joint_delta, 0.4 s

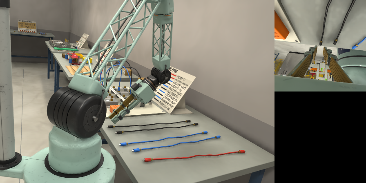R joints 31 36 128 28 58 10, 435 -87 62, -30 64 -71, -91 -42 0, 30. Torso joints 19. Base. Camera -617 -176 534, 96 -1 -29, 3 -99 13

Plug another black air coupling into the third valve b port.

R500506509509482492500 B500500500
